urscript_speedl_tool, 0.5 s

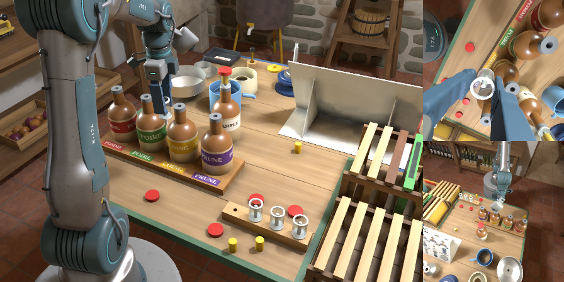R -152 575 925, 1 100 0, 22 0 97, 34. Base. Camera 829, -3 61 79, 100 4 0

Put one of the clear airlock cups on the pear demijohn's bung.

speedl(in_tool([0.130, 0.168, -0.072, 0.01, 0.00, -0.06]), a=5)
rq_move(186)
set_base([0.000, 0.000, 0.000])
